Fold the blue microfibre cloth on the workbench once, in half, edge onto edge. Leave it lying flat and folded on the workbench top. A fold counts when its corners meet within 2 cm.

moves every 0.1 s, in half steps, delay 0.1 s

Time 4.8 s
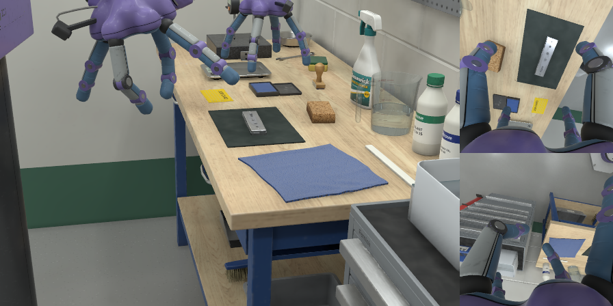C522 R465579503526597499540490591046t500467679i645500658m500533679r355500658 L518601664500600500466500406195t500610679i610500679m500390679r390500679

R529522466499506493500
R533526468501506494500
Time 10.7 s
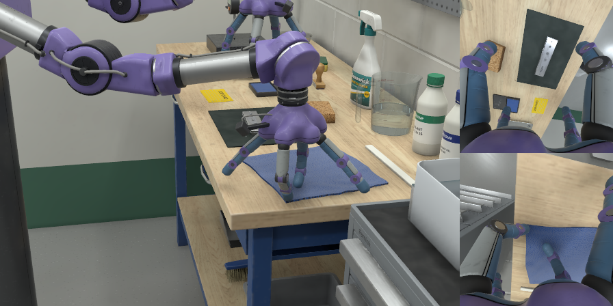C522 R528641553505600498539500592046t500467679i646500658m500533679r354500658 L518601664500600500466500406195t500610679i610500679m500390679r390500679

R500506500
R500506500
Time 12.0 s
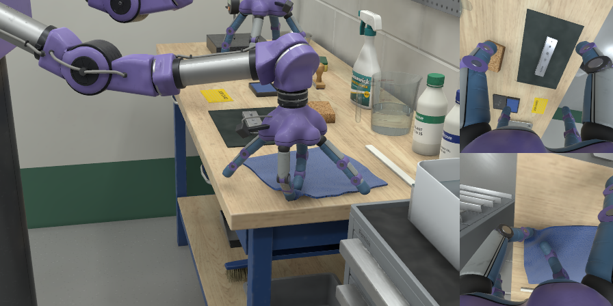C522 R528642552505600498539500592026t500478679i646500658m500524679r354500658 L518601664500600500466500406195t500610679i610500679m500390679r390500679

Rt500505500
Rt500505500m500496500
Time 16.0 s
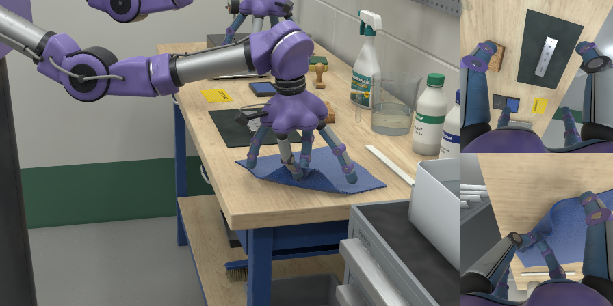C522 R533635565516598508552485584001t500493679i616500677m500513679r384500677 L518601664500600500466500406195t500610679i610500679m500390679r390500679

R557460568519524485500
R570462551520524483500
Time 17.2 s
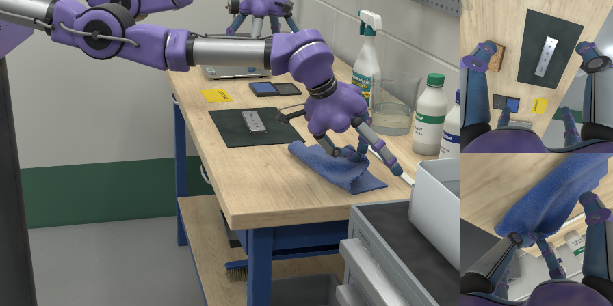C522 R563632570549584525571445544001t500493679i616500677m501514679r384500677 L518601664500600500466500406195t500610679i610500679m500390679r390500679

R496532495511516488500
R496514498506508494500
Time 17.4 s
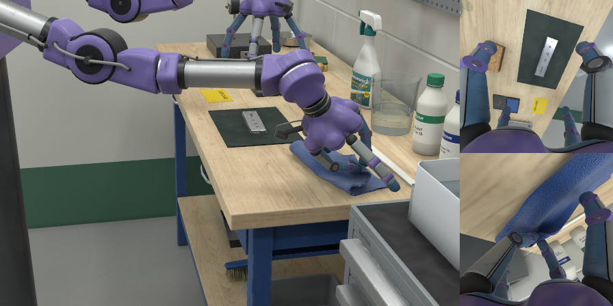C522 R563637568556579525571438534001t500493679i616500677m501514679r384500677 L518601664500600500466500406195t500610679i610500679m500390679r390500679

hold
hold
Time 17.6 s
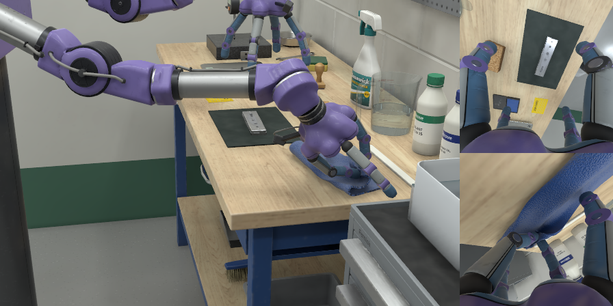C522 R563638568559577525571436530001t500493679i616500677m501514679r384500677 L518601664500600500466500406195t500610679i610500679m500390679r390500679

hold
hold
hold
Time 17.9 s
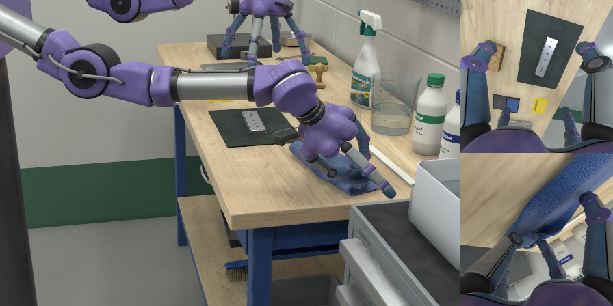C522 R563639568559577525570436530001t500493679i616500677m501513679r384500677 L518601664500600500466500406195t500610679i610500679m500390679r390500679

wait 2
R488490514495492504500
R474480527490484510500
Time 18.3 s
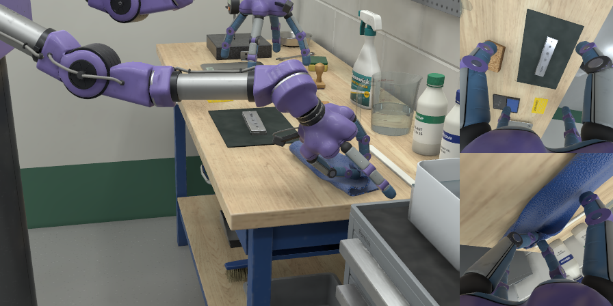C522 R563639568559577525571436531001t500493679i616500677m501513679r384500677 L518601664500600500466500406195t500610679i610500679m500390679r390500679

R460474538484480514500
R447476540481476515500
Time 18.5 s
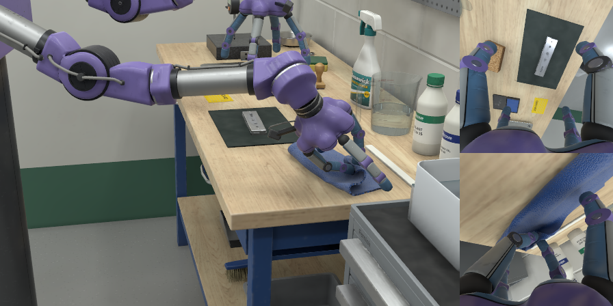C522 R558635573552581525571442541001t500493679i616500677m501513679r384500677 L518601664500600500466500406195t500610679i610500679m500390679r390500679

R436480532482472517500
R429484519481472519500
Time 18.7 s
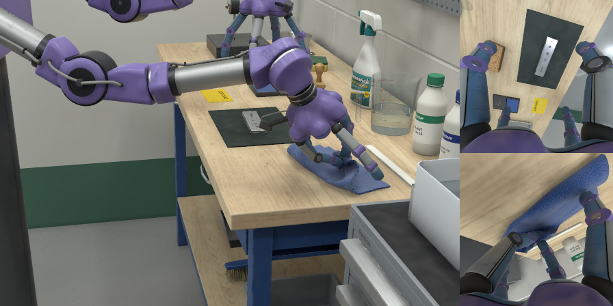C522 R553634576548585524570447548001t500493679i616500677m501513679r384500677 L518601664500600500466500406195t500610679i610500679m500390679r390500679

R428488500481472519500
R428492487481472519500
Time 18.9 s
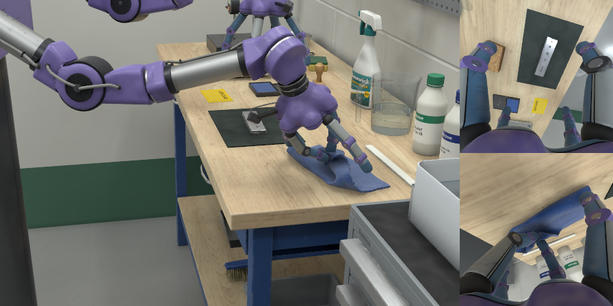C522 R545632577540589522568455559001t500493679i616500677m500513679r384500677 L518601664500600500466500406195t500610679i610500679m500390679r390500679

R435494470481472519500
R441500457481474519500
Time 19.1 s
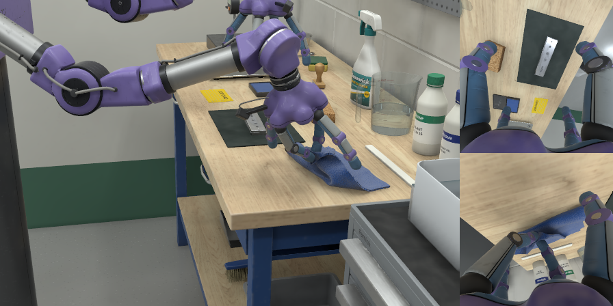C522 R537632575533593519564464568001t500492679i616500677m500513679r384500677 L518601664500600500466500406195t500610679i610500679m500390679r390500679

R453506443481474519500
R467514435480472521500
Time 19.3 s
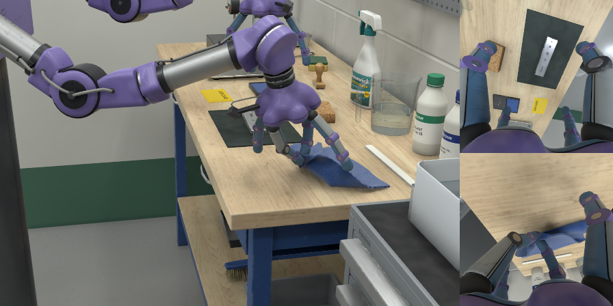C522 R531632569526596515559472576001t500492679i616500677m500513679r384500677 L518601664500600500466500406195t500610679i610500679m500390679r390500679

R478518430480472521500
R486522432481474519500
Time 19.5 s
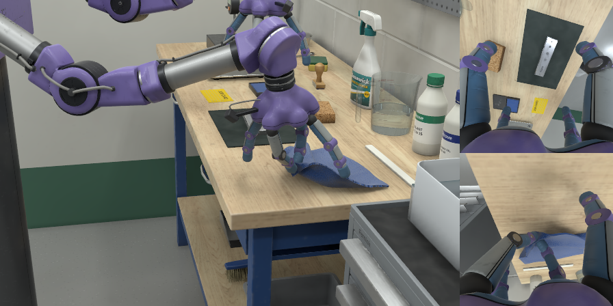C522 R528634560515598509551485585001t500492679i616500677m500513679r384500677 L518601664500600500466500406195t500610679i610500679m500390679r390500679

R493526444484478514500
R498530461485482510500
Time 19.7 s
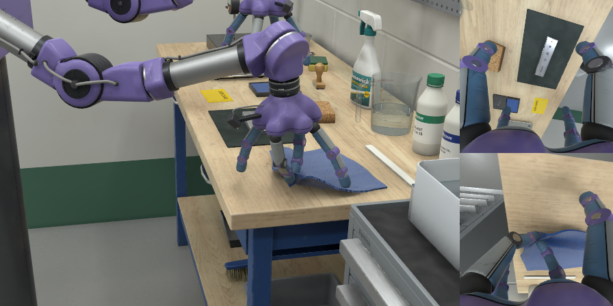C522 R527636555510599505545491589001t500492679i616500677m500513678r384500677 L518601664500600500466500406195t500610679i610500679m500390679r390500679

R501528480489488508500
R505522496492492507500
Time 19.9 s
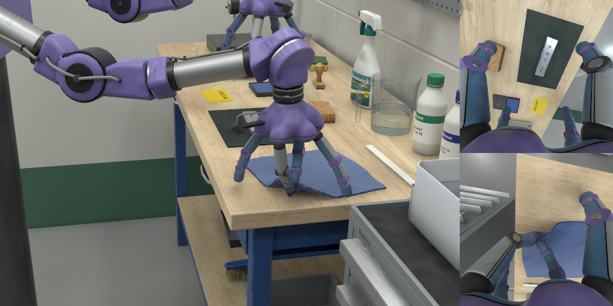C522 R526640551506600501540496592001t500492679i616500677m499513678r384500677 L518601664500600500466500406195t500610679i610500679m500390679r390500679

R505514503494494503500
hold
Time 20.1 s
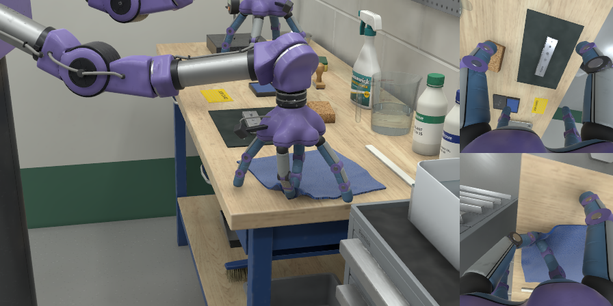C522 R527642551504600499537500593001t500492679i616500677m499512678r384500677 L518601664500600500466500406195t500610679i610500679m500390679r390500679

hold
hold
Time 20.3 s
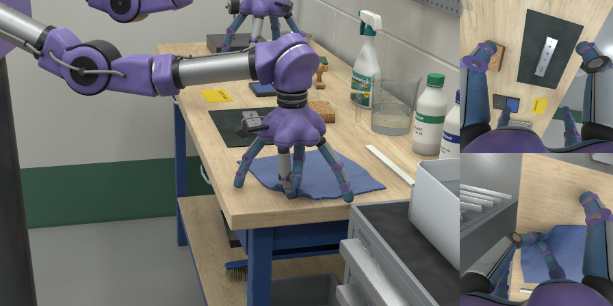C522 R527642551504600498537500593001t500492679i616500677m499512678r384500677 L518601664500600500466500406195t500610679i610500679m500390679r390500679

hold
R507488524508512493500
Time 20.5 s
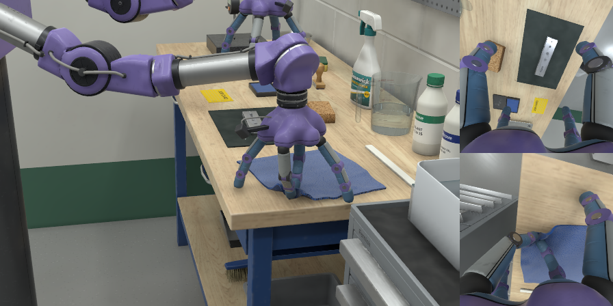C522 R527642551504600498537500593001t500492679i616500677m499512678r384500677 L518601664500600500466500406195t500610679i610500679m500390679r390500679

R516474551516522486500
R524464569519526481500
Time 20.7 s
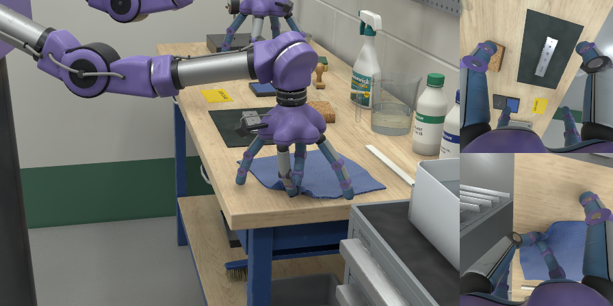C522 R528640555508600502542495591001t500492679i616500677m500512678r384500677 L518601664500600500466500406195t500610679i610500679m500390679r390500679

R531460578521526482500
R538460581521524482500
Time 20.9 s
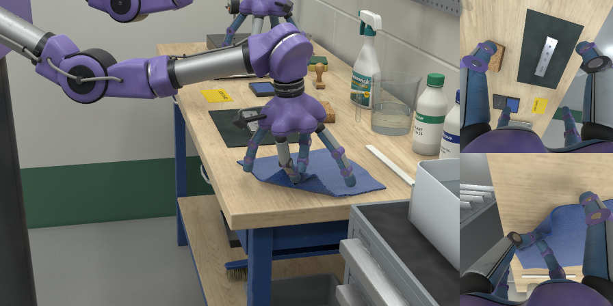C522 R531636562515599507550486586001t500492679i616500677m500513678r384500677 L518601664500600500466500406195t500610679i610500679m500390679r390500679

R548458580521524482500
R563458565521526482500
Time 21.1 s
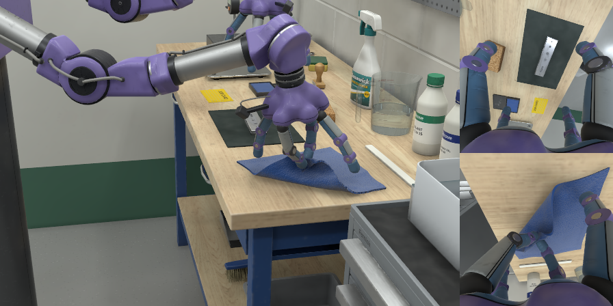C522 R536632571522597513556476579001t500492679i616500677m500513679r384500677 L518601664500600500466500406195t500610679i610500679m500390679r390500679

R577460547521526482500
R585470515520524483500
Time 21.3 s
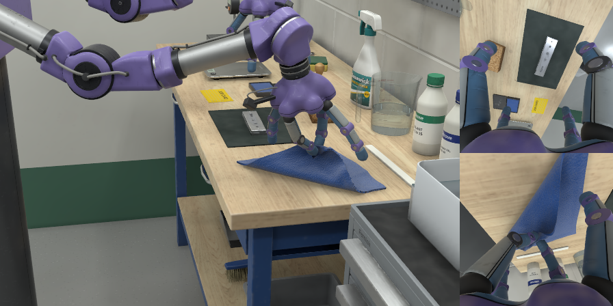C522 R543627578530594518562467571001t500492679i616500677m500513679r384500677 L518601664500600500466500406195t500610679i610500679m500390679r390500679

R587480490518524483500
R577500462519524481500
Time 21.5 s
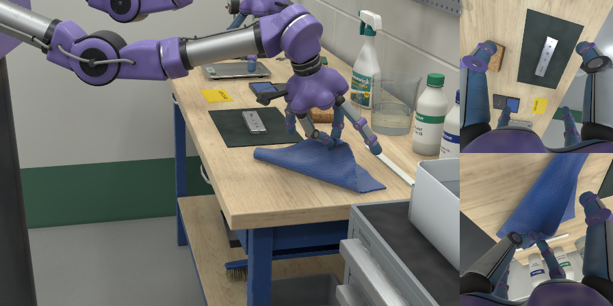C522 R555624579538590522566457561001t500492679i616500677m500513679r384500677 L518601664500600500466500406195t500610679i610500679m500390679r390500679

R561522444519524481500
R538544437517526480500
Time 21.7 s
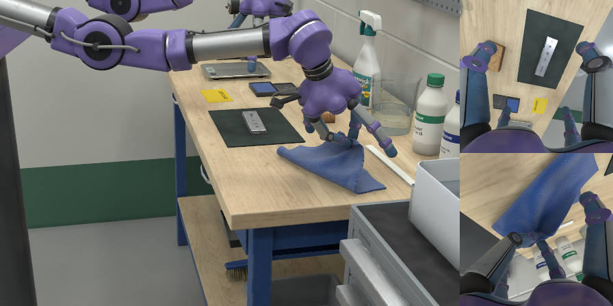C522 R562626574545586525568449552001t500492679i616500677m500513679r384500677 L518601664500600500466500406195t500610679i610500679m500390679r390500679

R516558445518526478500
R497564462520526479500
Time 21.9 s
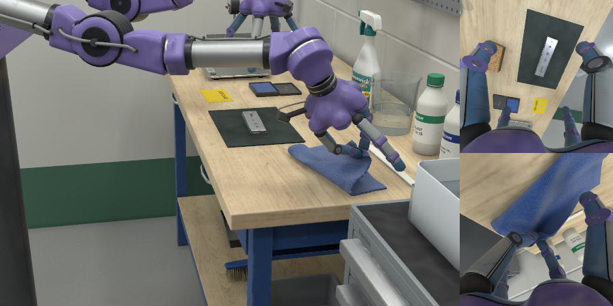C522 R564631568553581526569441542001t500492679i616500677m501513679r384500677 L518601664500600500466500406195t500610679i610500679m500390679r390500679

R491556479519526481500
R490536493513520484500
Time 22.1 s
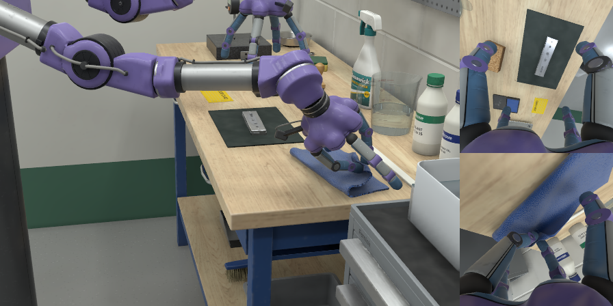C522 R564636566559576526569435533001t500492679i616500677m501513679r384500677 L518601664500600500466500406195t500610679i610500679m500390679r390500679

hold
R499504497
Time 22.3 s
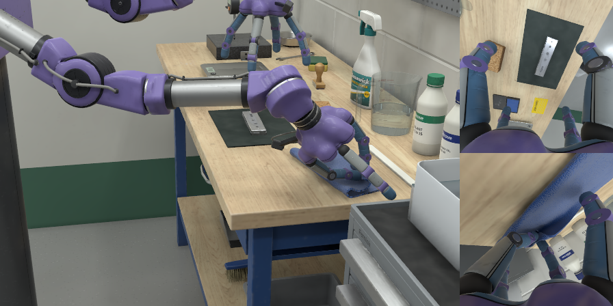C522 R563638566564572525567431526001t500493679i616500677m501513679r384500677 L518601664500600500466500406195t500610679i610500679m500390679r390500679

hold
hold
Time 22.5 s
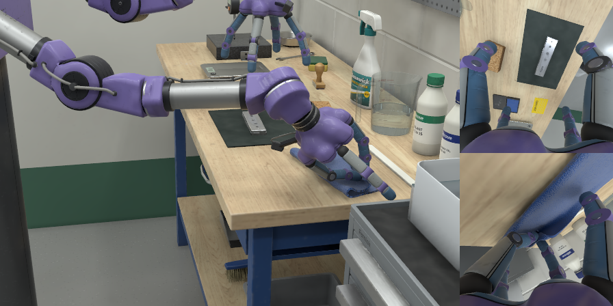C522 R563639566565572525567431526001t500493679i616500677m501513679r384500677 L518601664500600500466500406195t500610679i610500679m500390679r390500679

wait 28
Rt500516489i505500497m499476484r495500497
Rt500501496i517500491m499492493r483500491
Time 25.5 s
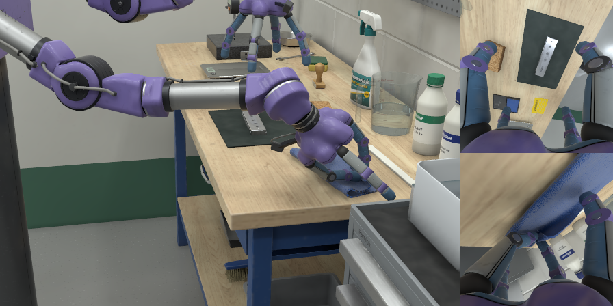C522 R563639566565572525567431526001t500493679i616500677m501513679r384500677 L518601664500600500466500406195t500610679i610500679m500390679r390500679

Rt500488500i523500487m499506499r472500483
Rt500486500i521500486m499509500r479500486
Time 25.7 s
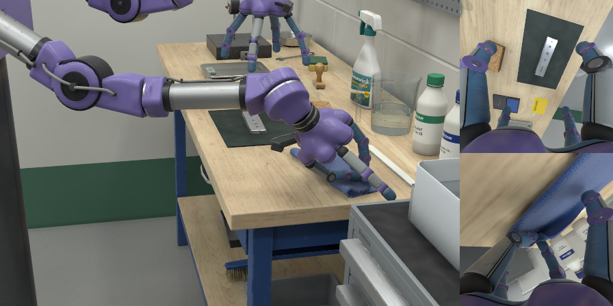C522 R563639566565572525567431526002t500491678i622500674m501513678r378500674 L518601664500600500466500406195t500610679i610500679m500390679r390500679

Rt500487501i513500490m500511502r488500490
Rt500493501i505500496m500506502r495500496
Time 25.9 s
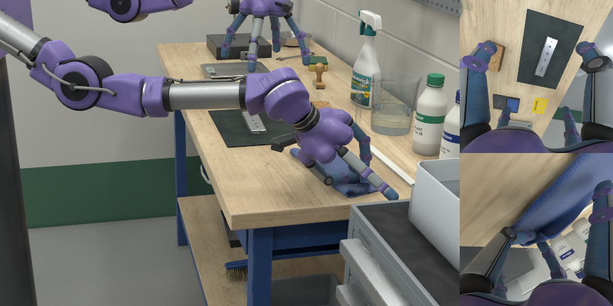C522 R563639566565572525567431526014t500483678i639500664m500517677r359500662 L518601664500600500466500406195t500610679i610500679m500390679r390500679

Ri505500496m500501501r497500497
R500502500t500496502i504500497r494500495
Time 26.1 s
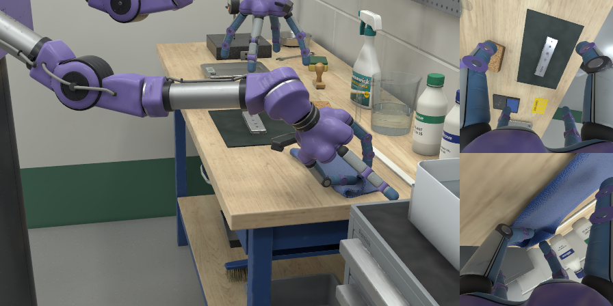C522 R563638566565572525567431526024t500479677i642500661m500523679r360500662 L518601664500600500466500406195t500610679i610500679m500390679r390500679

R504492500t500502499i501500499m500493496r496500497
R507478499t500507497i496500503m500488494r501500500
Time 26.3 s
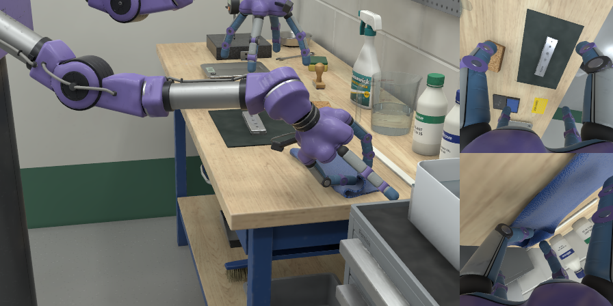C522 R563638566565572525567431526023t500478678i645500659m500522679r358500661 L518601664500600500466500406195t500610679i610500679m500390679r390500679

R510454498t500508497i492500506m500488494r507500506
R508436498i492500506r508500506
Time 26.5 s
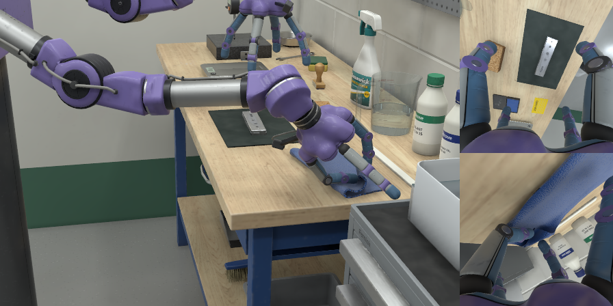C522 R564637566565572525567431526015t500481677i644500660m500516676r357500661 L518601664500600500466500406195t500610679i610500679m500390679r390500679

R488424496t500494504i505500495m500510505r494500495
R465420493t500492504m500512506r495500496
